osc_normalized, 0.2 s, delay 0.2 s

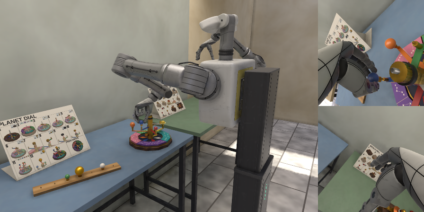R 408 -526 521, 0 0 -100, 100 0 0, 104, tips 9 -10 133, 25 112 135, 7 113 135, -11 113 131. L 552 32 166, -17 34 -93, -87 -49 -1, 20, tips 15 -32 134, 25 -68 136, 7 -69 136, -11 -46 60. Base. Camera -329 1010 611, 58 -77 -26, -80 -60 -1

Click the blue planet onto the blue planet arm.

[-0.001, -0.005, -0.002, 0.000, 0.000, 0.000, -1.00, 0.000, 0.000, 0.000, 0.000, 0.000, 0.000, 0.000, 0.000, 0.000, 0.000, 0.000, 0.000, 0.000, -0.011, -0.006, 0.069, -0.001, 0.000, 0.89, 0.000, 0.000, 0.000, 0.000, 0.000, 0.000, 0.000, 0.000, 0.000, 0.000, 0.000, 0.000, 0.000, 0.000, 0.000]
